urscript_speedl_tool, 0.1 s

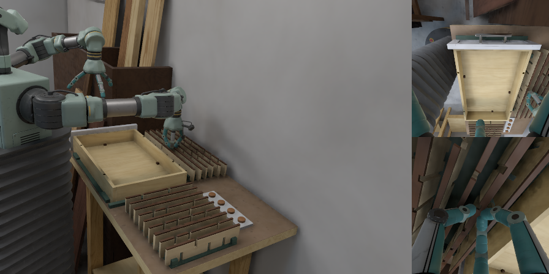R -85 654 1505, 1 100 0, -83 0 -56, 6, tips 0 -16 145, 6 6 142, -5 6 142. L -456 449 1560, 0 100 0, 43 0 90, 142, tips 0 109 127, 95 -55 129, -95 -55 129. Base. Camera 715, 4 37 93, 99 -11 0

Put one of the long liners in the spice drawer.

speedl(in_tool([0.000, 0.000, 0.000, 0.00, 0.00, 0.00]), a=5) # right
rq_move(234) # right
set_thumb([0.000, 0.000, 0.000]) # right
set_index([-0.015, -0.002, 0.000]) # right
set_middle([0.010, -0.002, -0.008]) # right
speedl(in_tool([0.000, 0.000, 0.000, 0.00, 0.00, 0.00]), a=5) # left
rq_move(0) # left
set_thumb([0.000, 0.000, 0.000]) # left
set_index([0.000, 0.000, 0.000]) # left
set_middle([0.000, 0.000, 0.000]) # left
set_base([0.000, 0.000, 0.00])
